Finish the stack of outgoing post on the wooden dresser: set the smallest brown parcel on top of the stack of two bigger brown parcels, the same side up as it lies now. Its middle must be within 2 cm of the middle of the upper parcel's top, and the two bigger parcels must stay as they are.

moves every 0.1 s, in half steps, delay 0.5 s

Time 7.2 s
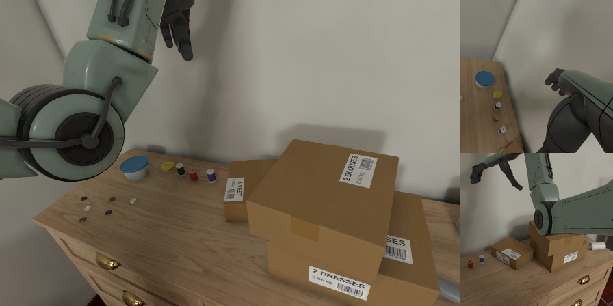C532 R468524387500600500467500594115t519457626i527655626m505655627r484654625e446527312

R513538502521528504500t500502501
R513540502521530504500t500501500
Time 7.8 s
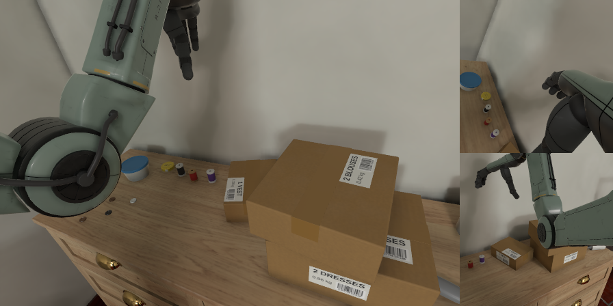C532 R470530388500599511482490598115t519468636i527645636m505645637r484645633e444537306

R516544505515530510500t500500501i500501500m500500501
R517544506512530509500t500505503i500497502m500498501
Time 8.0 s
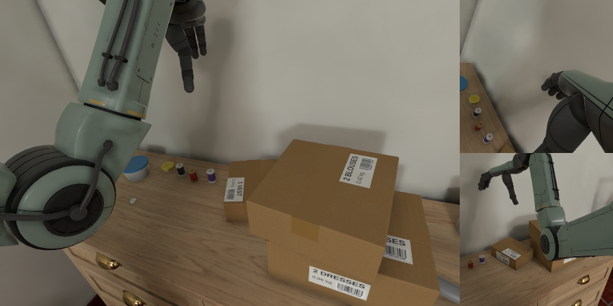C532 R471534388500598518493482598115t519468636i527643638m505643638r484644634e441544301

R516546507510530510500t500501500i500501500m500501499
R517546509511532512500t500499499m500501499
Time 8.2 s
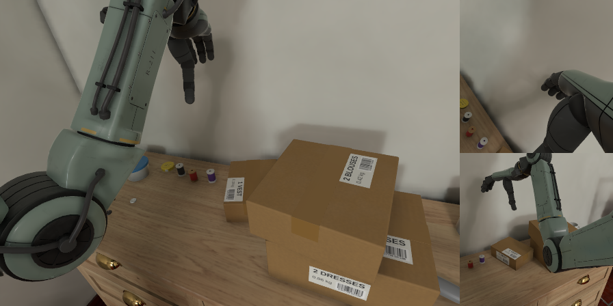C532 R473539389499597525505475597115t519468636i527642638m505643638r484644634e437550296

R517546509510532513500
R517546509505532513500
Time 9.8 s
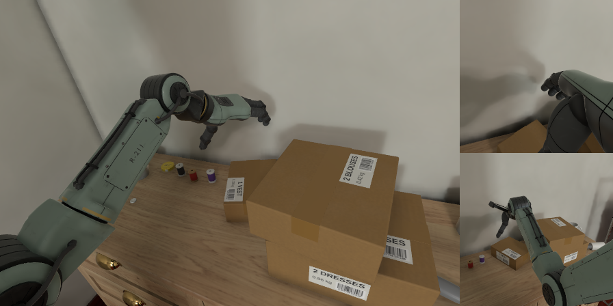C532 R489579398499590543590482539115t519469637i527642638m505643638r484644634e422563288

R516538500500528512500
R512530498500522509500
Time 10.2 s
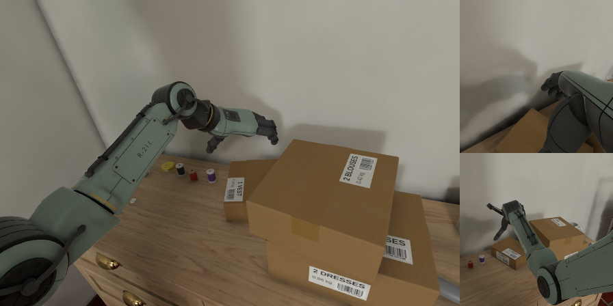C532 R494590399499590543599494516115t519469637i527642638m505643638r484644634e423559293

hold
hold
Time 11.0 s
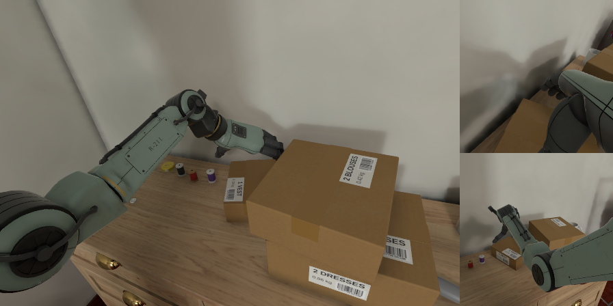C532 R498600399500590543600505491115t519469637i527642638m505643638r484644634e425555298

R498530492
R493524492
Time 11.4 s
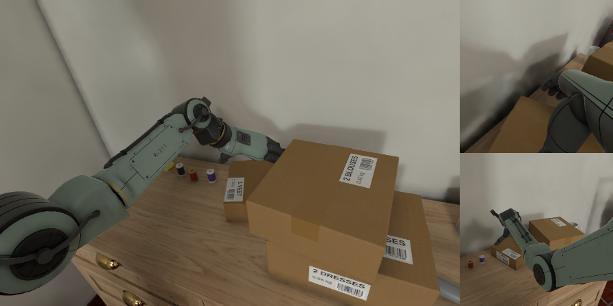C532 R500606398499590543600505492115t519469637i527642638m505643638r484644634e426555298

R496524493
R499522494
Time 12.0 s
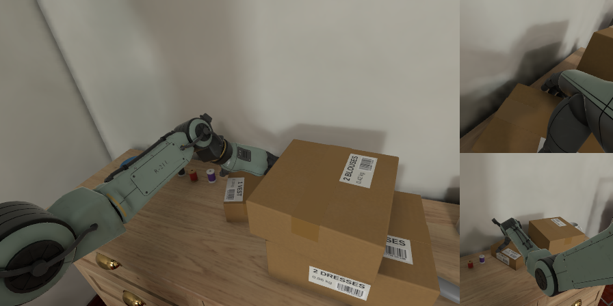C532 R499615395500590543600504492115t519469637i527642638m505643638r484644634e425557295

hold
Rm500499501
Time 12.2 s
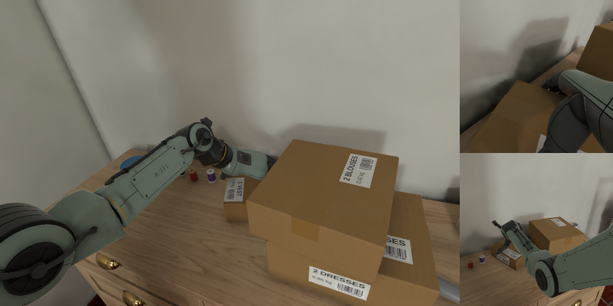C532 R499618395500590543600504492115t519469637i527643638m505643638r484644634e425557295

Rm500495504
Rm500492506
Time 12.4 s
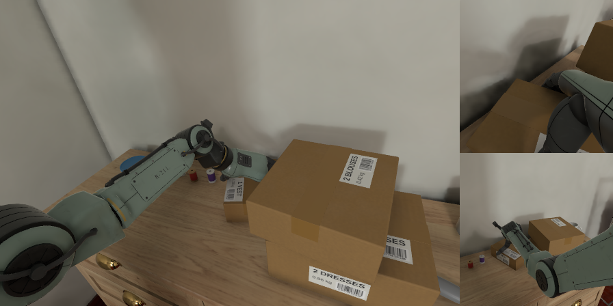C532 R499618394500590543600504492115t520469637i527643638m505643638r484644634e425557295

Rm500492505
Rt500507503i500496502m500499499
Rt500514506i500492503m500498498r500499501
R498500501t500519508i500490504m500496499r500498501
R497490502r500497501
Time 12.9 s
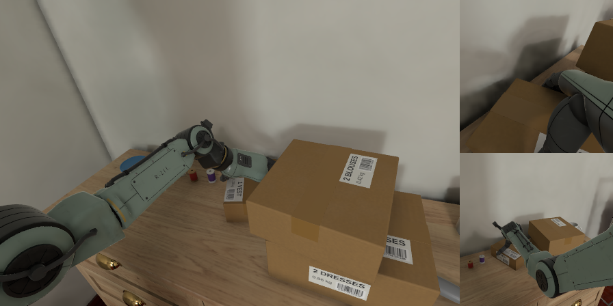C532 R499618394500590543600504492115t520469637i527643638m505642640r484644634e425557295

R489478501i500491504m500494501r500497501
R477464504
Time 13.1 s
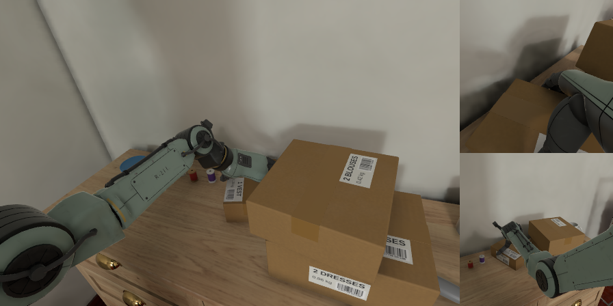C532 R499618394500590543600504492115t520469637i527643638m505640643r484644634e425557295

R467454503t500514505r500499501
R463450503
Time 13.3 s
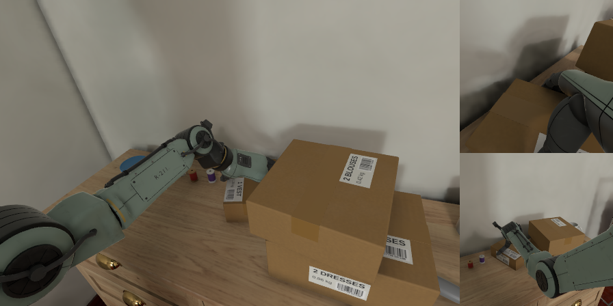C532 R499618394500590543600504492115t520471638i527641639m505640641r484644634e425558295

R467456503
R479464503
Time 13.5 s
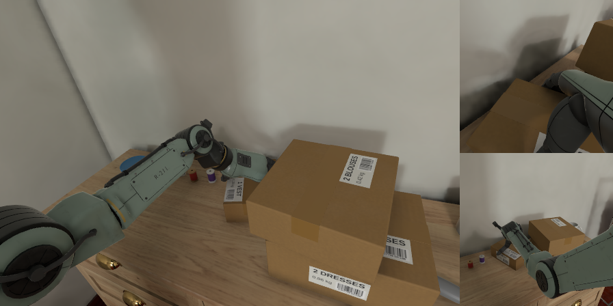C532 R498618394499590543600505492115t520473639i527640639m505640640r484643634e424558294

R489476501i500491504r500497501
R496486500
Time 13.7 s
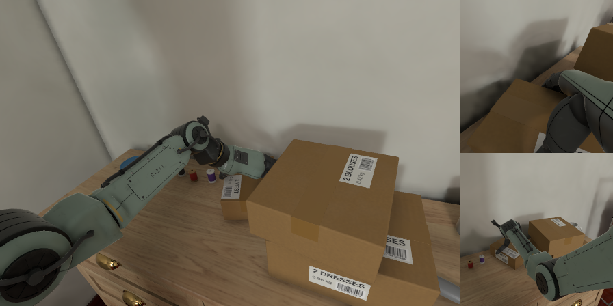C532 R496614394500590543600505491115t520474640i527640639m505640640r484642634e423559294

hold
hold
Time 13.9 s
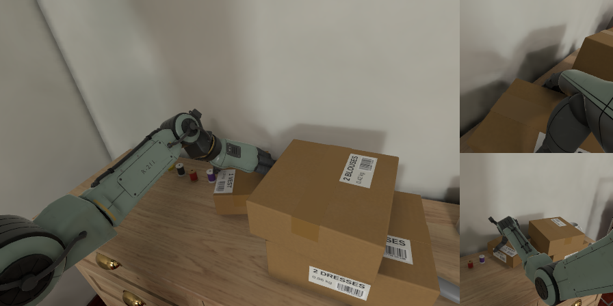C532 R492609395500590543600504491115t520475640i527640639m505640640r484643634e421560293

hold
R500484500
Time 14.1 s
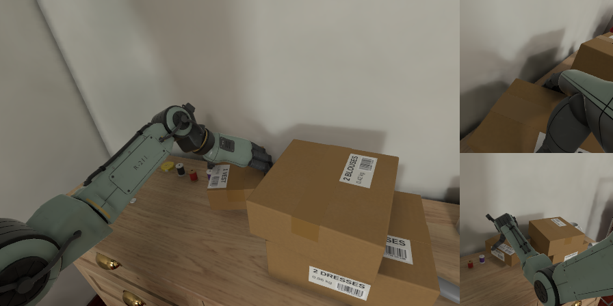C532 R489605395500590543600504491115t520475640i527640639m505640640r484643634e419561293

R500466500
R498444501
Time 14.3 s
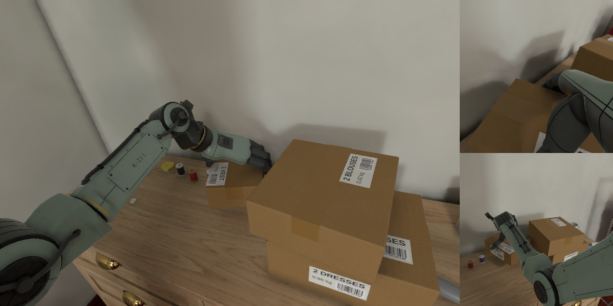C532 R489604395500590543600504491115t520475640i527640639m505640640r484642635e419561293

R498426501t500512504i500491504m500494502r500499501
R498406504
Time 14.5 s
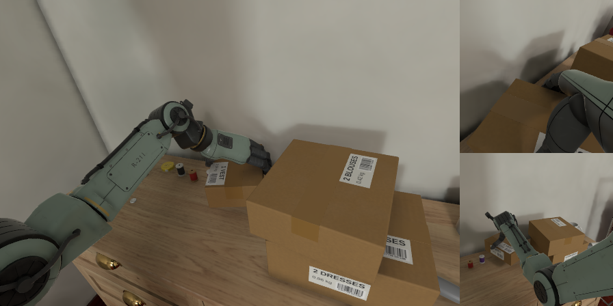C532 R489603395500590543600504492115t520475640i527640639m505640640r484641635e419561293

R498396504498502501500
R500392500498506501500
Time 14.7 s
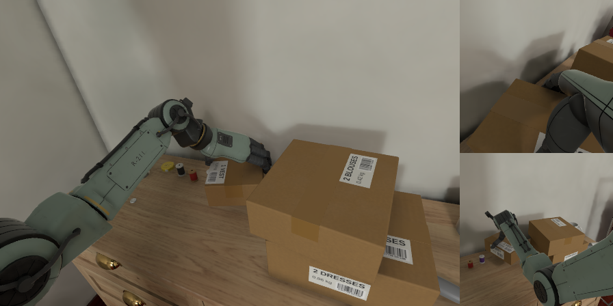C532 R489601395500590543600504492115t520475640i527640639m505640640r484641635e419561293

R502390496498508501500
R507392489498512501500
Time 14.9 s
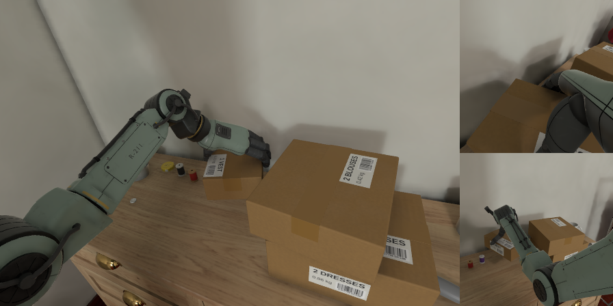C532 R489595395500590544600504492115t520475640i527640639m505639640r484641635e420560293

R515394482500514500500
R527400471500516500500
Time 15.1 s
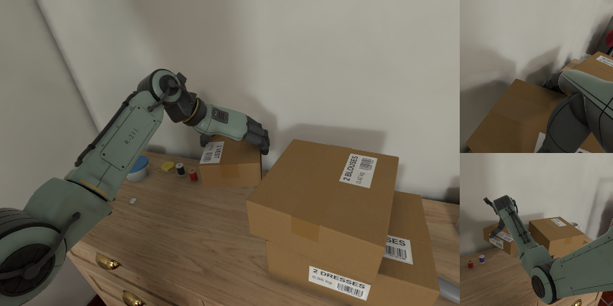C532 R488584396500590544600504491115t520475639i527639639m505639641r484642635e420559295

R537410460498520501500
R551424448498522501500
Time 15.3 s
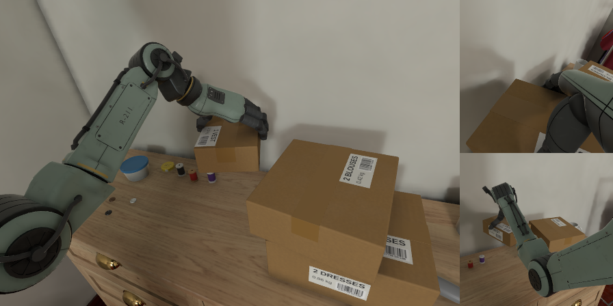C532 R489572395501590543599505488115t520475639i527639640m505639641r484642635e422556299

R558438437498522501500t500511504r500498501
R565458428500520500500
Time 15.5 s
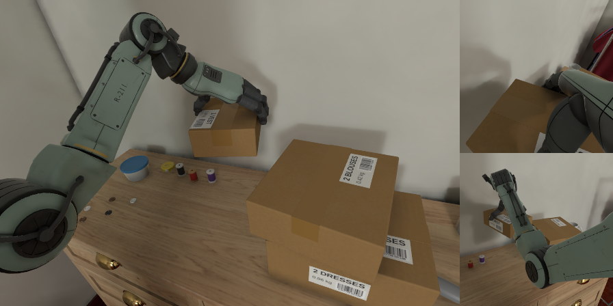C532 R490560394503590543598505483115t520475639i527639640m505639641r484642635e423552302

R570476426499520498500
R574494424497520499500
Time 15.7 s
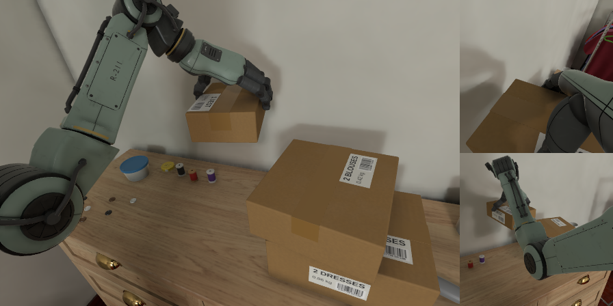C532 R493550390506590543597505477115t520475639i527639640m505639641r484642635e426549305

R572508425498518501500
R570524426500514500500
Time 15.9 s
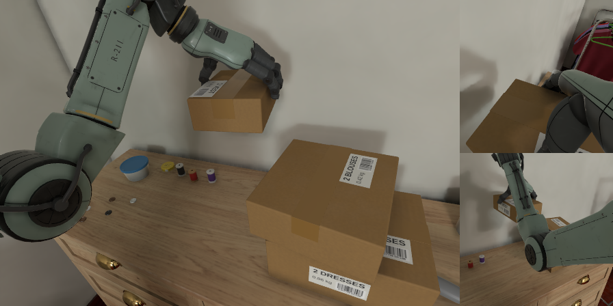C532 R499542384509590542595505469115t520475639i527639640m505639641r484642635e429545307

R567538427499512498500
R561552433499510498500
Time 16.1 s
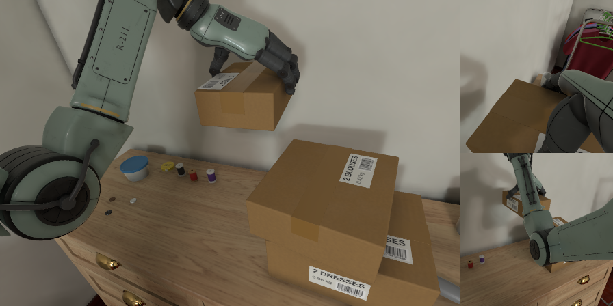C532 R507538376512590542592505462115t520474639i527639640m505639641r484641635e434544306

R554564442500506500500
R542570456
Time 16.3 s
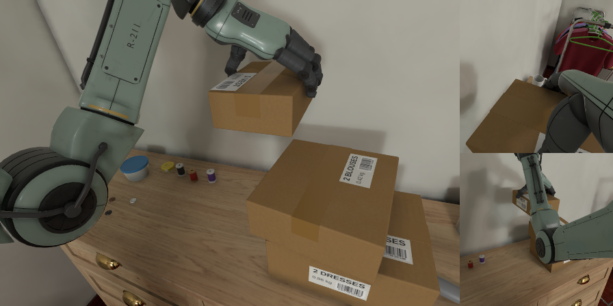C532 R515538368515590540589505455115t520475639i527639640m505639641r484641635e438544304

R528570468
R514558480499502498500
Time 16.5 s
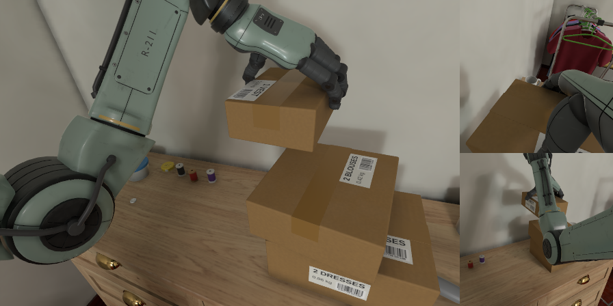C532 R523542359517590540587505451115t520475639i527639640m505639641r484641635e441545300

R507544492
R501528497
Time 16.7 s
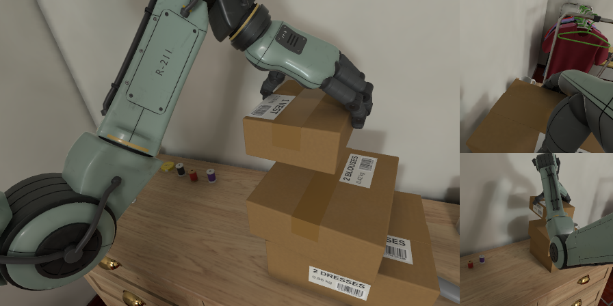C532 R530548352519590539585505448115t520475639i527639640m505639641r484641635e443548295

R499518498
hold
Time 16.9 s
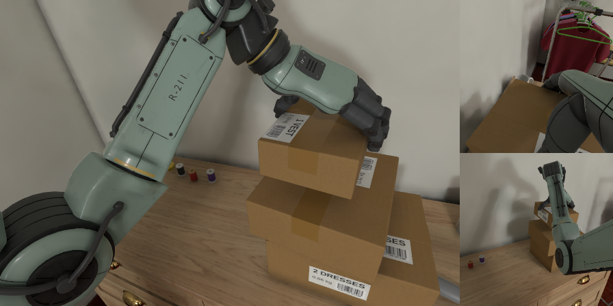C532 R534556348518590539585505448115t520475639i527639640m505639641r484641635e443551290

hold
hold
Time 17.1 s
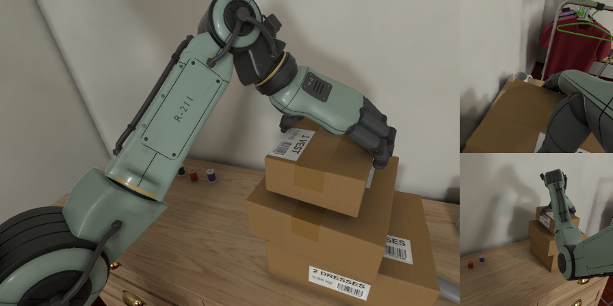C532 R536562346519590539585505447115t520475639i527639640m505639641r484641635e442554287

R500502500t499508504i500494503m500496501
Rt500503501i500498501m500499500r500499500
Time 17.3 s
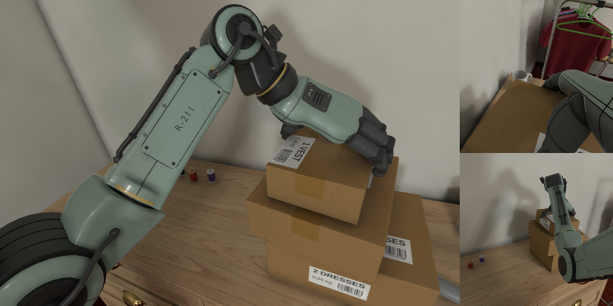C532 R536565346519590539585505447115t520475639i527639640m505639641r484641635e441555286

Rt500500499i500500499m500501500r500501500
R500502500t497500499i500500499m500501499r500501499
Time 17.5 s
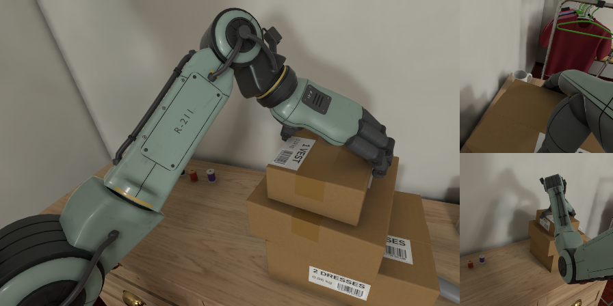C532 R536566346520590539585504447115t520475639i527639640m505639641r484641635e441555285

Rt499499499i500500499r500501499
Rt500498499i500501500m500500499r500501499
Rt500496498i500502498m500502497r500503498
Rt500491495i500507494m500507493r500507494
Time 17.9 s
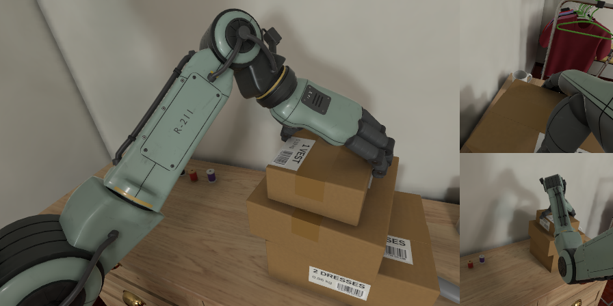C532 R536566346520590538585504447115t520474639i527640639m505639641r484641635e441555285

Rt499489490i500512489m500511490r500508492
Rt499487487i500512489m500513489r500509491
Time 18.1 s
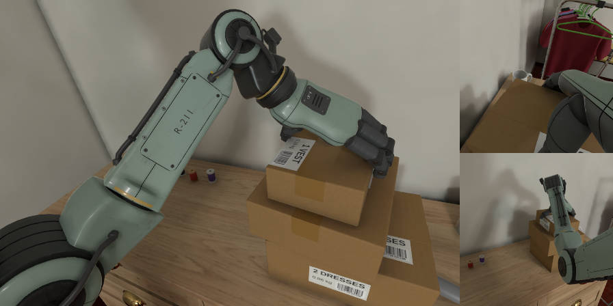C532 R536566346520590538585504447115t520473638i527641638m505641640r484643634e441555285

Rt500493492i500507494m500508493r500507494
Rt501494494r500504497
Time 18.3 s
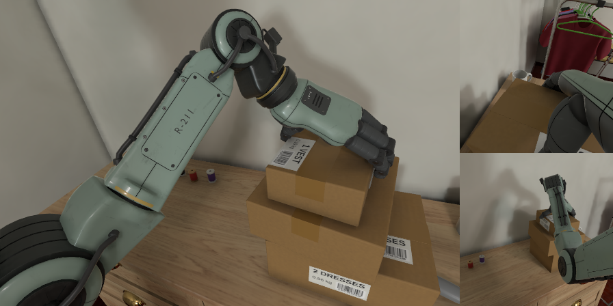C532 R536566346519590538585504447115t520472638i527642638m505641640r484644633e441555285

R498498501
R496486498t501498498
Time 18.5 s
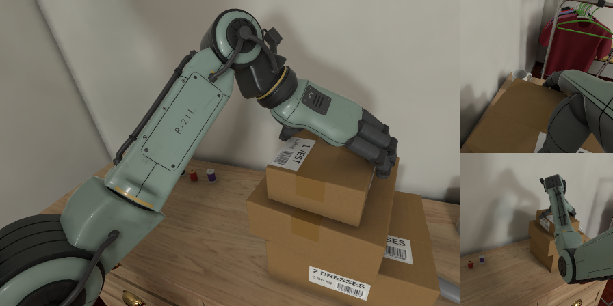C532 R536566346519590538585505447115t520466636i527646634m505646635r484648630e441555285

R495472491t501499499
R492452486
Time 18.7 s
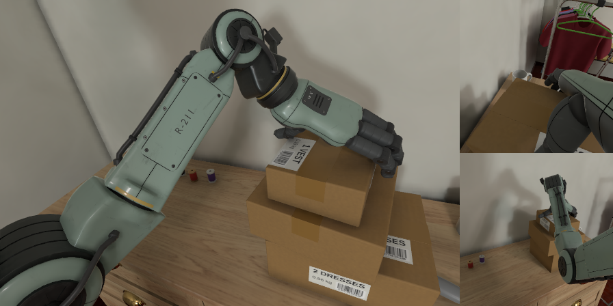C532 R536566346519590539585505447115t519460628i528654626m505654628r484654624e441555285

R487436482
R480424477
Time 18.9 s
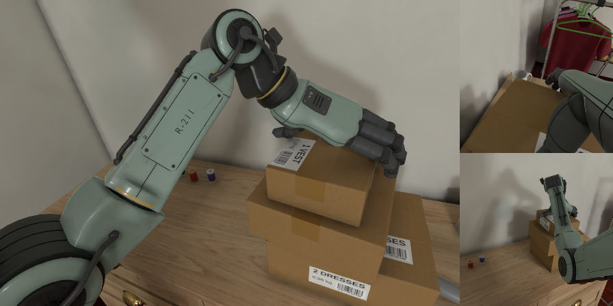C532 R536566346519590539585505447115t519457626i528656626m505656626r484656622e441555285

R475418473
R474426471
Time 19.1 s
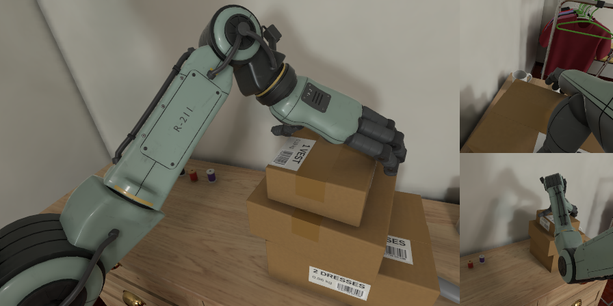C532 R535564345519590539585505447115t519457626i528656626m505656626r484656622e441555285

R475442473
R479460480
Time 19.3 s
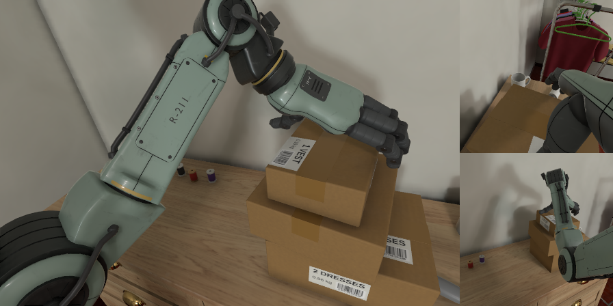C532 R534558344519590539585505447115t519457626i528655626m505656626r484656622e442554286

R484476488
R493490495
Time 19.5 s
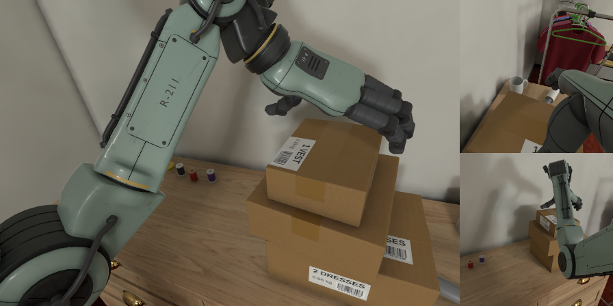C532 R532549341520590539585504447115t519457626i528655626m505656626r484656622e443553287

hold
R500500500
